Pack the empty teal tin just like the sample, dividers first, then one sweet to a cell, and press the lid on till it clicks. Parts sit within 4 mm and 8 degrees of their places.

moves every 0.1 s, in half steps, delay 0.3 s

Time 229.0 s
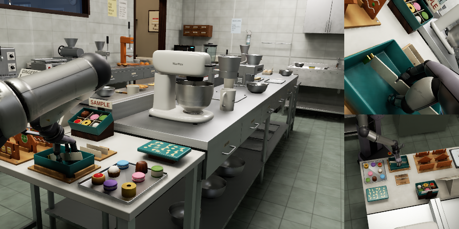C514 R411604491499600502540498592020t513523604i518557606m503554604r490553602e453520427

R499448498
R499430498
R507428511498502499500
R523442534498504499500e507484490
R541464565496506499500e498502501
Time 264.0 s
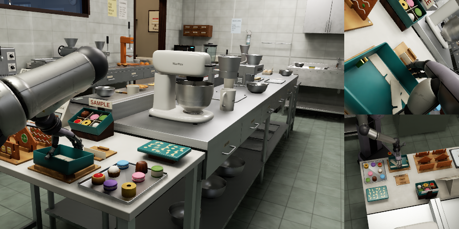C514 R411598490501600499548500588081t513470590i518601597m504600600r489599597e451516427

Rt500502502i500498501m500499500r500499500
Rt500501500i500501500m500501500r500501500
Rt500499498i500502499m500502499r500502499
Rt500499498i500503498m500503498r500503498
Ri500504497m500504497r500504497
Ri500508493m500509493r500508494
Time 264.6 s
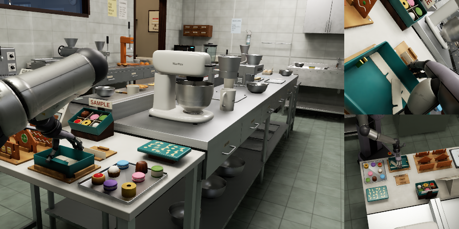C514 R411600490502600500548499588081t512470590i518601597m503599600r489599597e451517428

Rt501500501m500509493r500510492
hold
Rm500503497
Rt501500500
R498496499
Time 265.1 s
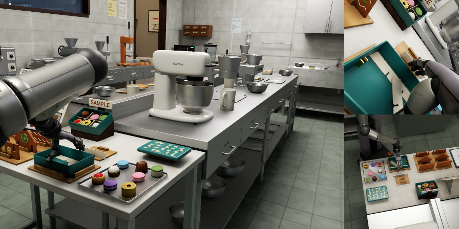C514 R411600490502600501548498588081t512469589i518609591m503609593r489609590e451517428

R497492497
R497482495
R498468493500502500500
R503460490500516500500t499500500
R510466482500538500500
R515476479500558500500
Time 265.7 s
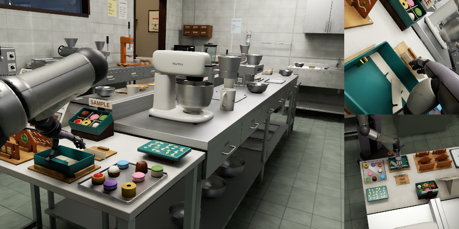C514 R411599490503600501548498588081t513469589i518610590m503611591r489611588e451516428

R517488478499570502500
R519494479499576502500
R519498479499576502500e478514516
R518498481499570502500
R518498482499558502500
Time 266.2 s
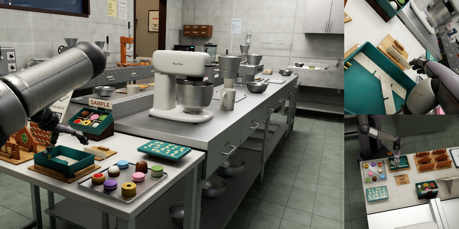C514 R414593487502600500570498571081t513469589i518610590m503611591r489611588e449513427

R515498484500546500500
R512500487498534499500
R507498490498522499500
R504498493500514500500
R502498494500508500500
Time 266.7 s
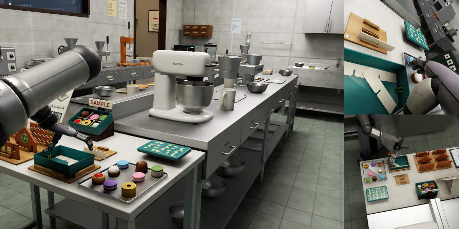C514 R418593483500600499595500531081t513469589i518610590m503611591r489611588e446515430

hold
hold
hold
hold
Rt500502502i499497503m500494503r500498501
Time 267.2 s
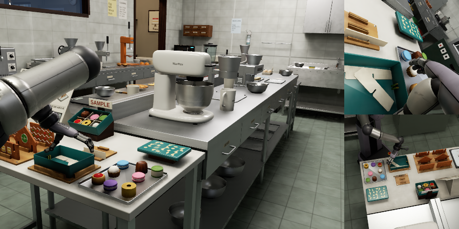C514 R420593481500600499598500520081t513469589i518610590m503611591r489611588e446516430

Rt500507507i497491508m500467507r500482507
Rt500513511i496484512m501438492r500442503
Rt501517511i496482511m502436472r501430481
Rt502514508m501458466r502444461
Rt501509504r502475464
Rm501495492
Rt499502501m500499497r501499494
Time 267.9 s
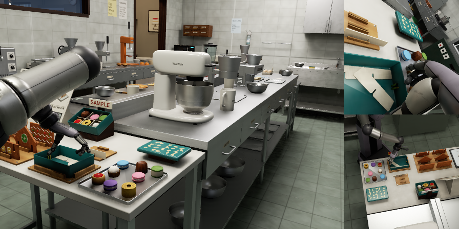C514 R420593481500600499598500520081t513480599i514597601m504553586r489559592e446516430

hold
hold
hold
hold
hold
hold
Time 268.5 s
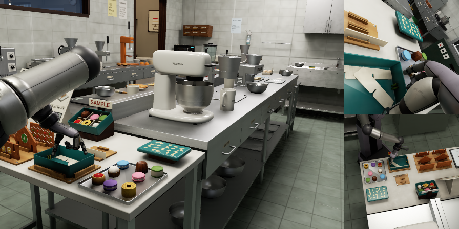C514 R420593481500600499598500520061t513490603i513590603m505537562r492534556e446516430

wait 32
Rt500507501i500490499
Rt500510498i500482490
Rt500511495i500482487
Rt499512489i500488489
Rt500511488
Rt500512491i500496499
Rt500503499
Rt500509500i502488497m500500498r500500498
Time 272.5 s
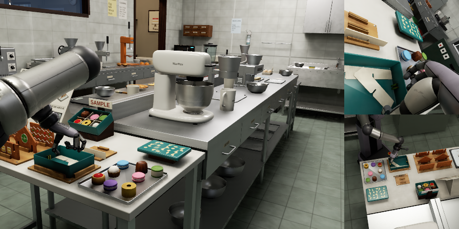C514 R420593481500600499598500520035t513505597i513568592m505537562r492534556e446516430

Rt500503499i500498500m501500500r500499500
Rt501509496i501494498m500500499r500500499
Rt500496498i499504501m500500501r500500501
Rt500499499i500500501
Rt500497500i499504501
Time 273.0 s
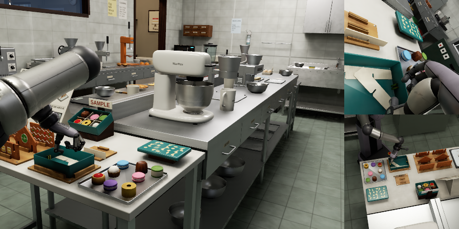C514 R420593481500600499598500520020t513516592i514560590m505537562r492534555e446516430

hold
R498508499500502500500i500502500
R498526499500504500500
R498542499
R498548499
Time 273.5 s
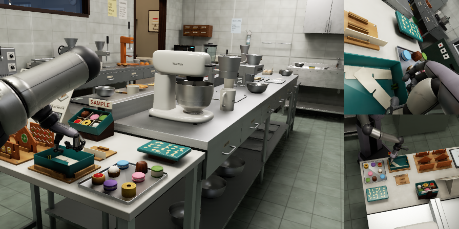C514 R420593481500600499598500520022t513515590i514563591m505537562r492534556e446516430

R498542499500502500500
R498534499
R499522498
R499512498
R499506498
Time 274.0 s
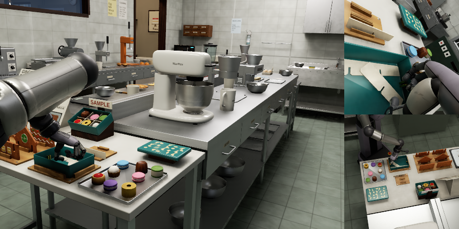C514 R420601481500600499598501518022t513515590i514564591m505537562r492534556e444520432

hold
R499500498
hold
hold
R498508501
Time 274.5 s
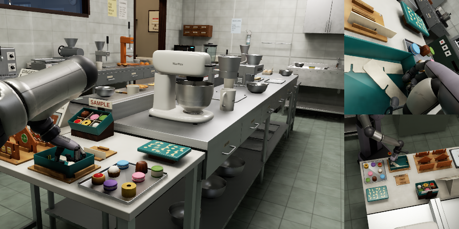C514 R420604481500600499598501518022t513515590i514564591m505537562r492534556e444522433

R497518503
R496524505
R497522503
R498516501
R498512499
hold
R498504499
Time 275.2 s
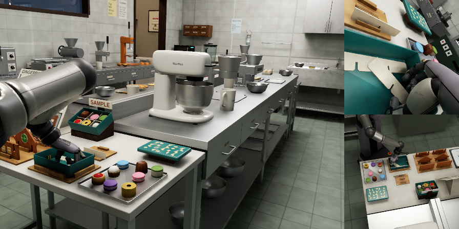C514 R420608482500600498598501518022t513515590i514564591m505537562r492534556e442524434

hold
R498504499i500501502
Rt500500501
Ri499501502
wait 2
Rt501505500i501496501
hold
Ri501495500
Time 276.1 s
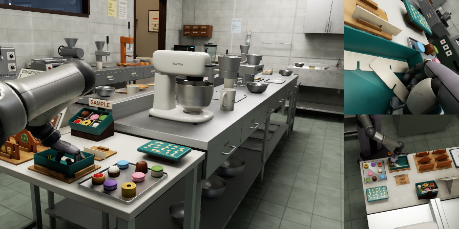C514 R420609482500600499598500518022t513515590i514563591m505537562r492534556e442524434

Rt500503500i500495500
R496504499i500496501
R496500499i500496501
R498494499t500502500i500496501
R498486499t501503500i501496501
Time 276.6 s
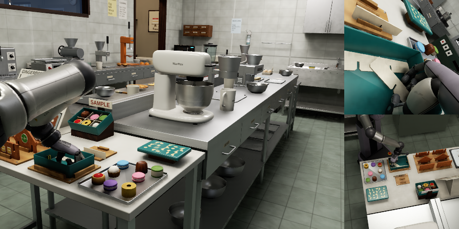C514 R420609482500600499598500518015t514520590i514558591m505537562r492534556e442525434

R496480499t500501499i500499499r500500499
R498478499t500503499i500497498m500500497r500500497
R498482499
Rt501505499i501495499
Rm500500497r500500498
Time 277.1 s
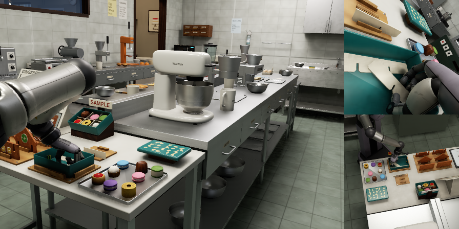C514 R419607483500600499598501518012t514521591i515555592m505537562r492534555e442524434

R499496498r500500498
Ri501495498m500500497r500500498
hold
Rt500504498m500500498r500500498
hold
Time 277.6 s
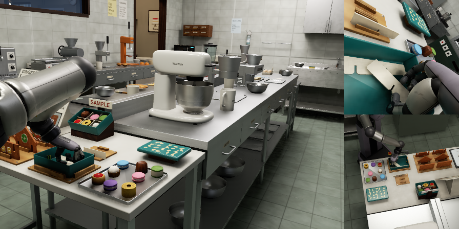C514 R420605483500600499598501518012t515521591i515555592m505537558r492534551e443522433

R498498499
R498490499m500501499r500501499
R499482498
R501466498
R501454496
R501446498
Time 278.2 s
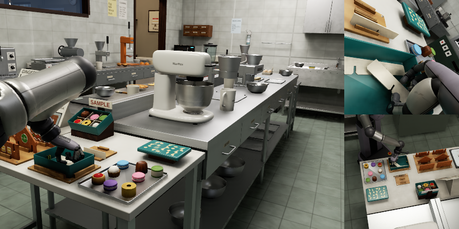C514 R420604483500600499598501518012t515522591i515555592m505537555r492535549e443522433

R497444495501506498500
R496454493502522499500
R495466488502540499500
R492480485502554499500
R491490483503558497500
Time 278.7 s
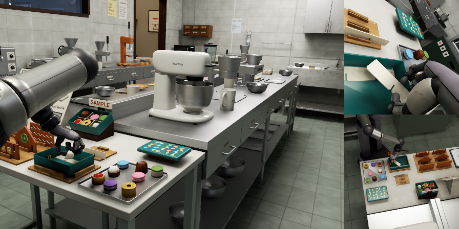C514 R420595482500600499599500516012t515522591i515555592m505538555r492535549e444517431

R489496480503560497500
R491496481503560497500
R493498481503560497500
R493498483501560496500
R493498483501560496500e476506510
